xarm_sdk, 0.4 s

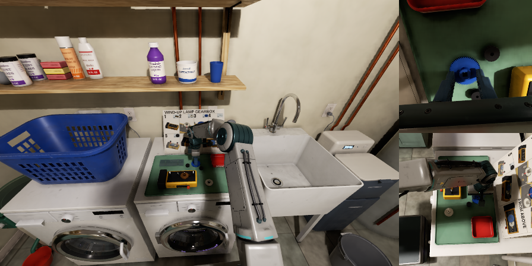R 686 107 34, 1 0 -100, -100 4 -1, 36. Base. Camera 12 142 715, 82 -7 -57, -9 -100 0
arm.set_servo_cartesian([685.9, 106.8, 34.1, -179.7, 0.1, -92.2])
arm.set_gripper_position(281)
base.move(0.0, 0.0, 0.0)

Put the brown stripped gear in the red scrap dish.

arm.set_servo_cartesian([660.6, 120.6, 84.8, -179.7, 0.1, -92.2])
